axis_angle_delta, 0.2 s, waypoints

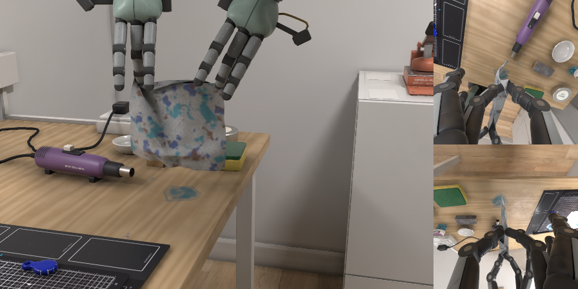R 353 210 205, 20 39 -90, -78 62 10, 0, tips 0 -12 144, 23 80 144, 0 6 145, -23 80 144. L 451 309 210, -1 1 -100, 86 -50 -2, 0, tips 0 10 145, 23 -77 145, 0 -5 148, -23 -78 145. Camera -371 639 366, 82 -48 -31, -50 -86 -1

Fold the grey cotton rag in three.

right position: -0.9 0.9 0.0; rotation: 0.89 0.30 0.34 1.4; thumb: 0.0 0.4 -0.2; index: 0.0 0.0 0.0; middle: 0.0 -0.5 -0.2; ring: 0.0 0.0 0.0
left position: -0.8 0.8 0.0; rotation: 0.03 0.08 1.00 6.2; thumb: 0.0 -2.5 -1.3; index: 0.0 0.0 -0.1; middle: 0.0 3.5 -2.5; ring: 0.0 0.0 0.0
